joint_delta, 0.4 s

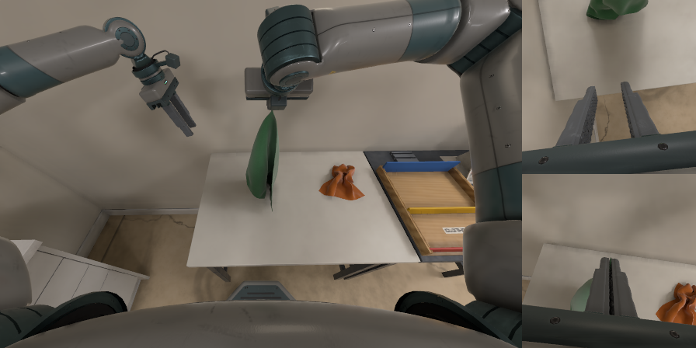R joints 108 22 -87 128 -115 99 102, 584 -30 461, 70 2 -71, 2 -100 0, 2. L joints 99 49 -90 99 105 -84 -39, 619 243 353, 1 -26 -97, -100 -2 -1, 36. Torso joints 837. Base. Head 0 52. Camera 132 2 726, 61 0 -79, 0 -100 0

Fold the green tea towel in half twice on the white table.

R508501509496513502494499 L508499502497506492501500 T546 B500500500 E500500
